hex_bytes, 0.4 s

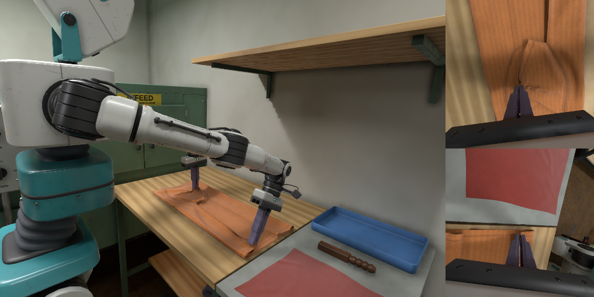R 115 461 699, -34 89 -30, -66 -46 -60, 4. L -128 454 1159, 4 100 4, -74 6 -67, 3. Base. Camera 1257, 1 21 98, 100 -3 0

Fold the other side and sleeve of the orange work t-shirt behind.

7F37FB8147A080E80BF3B8027EA848800800800FFF800800800
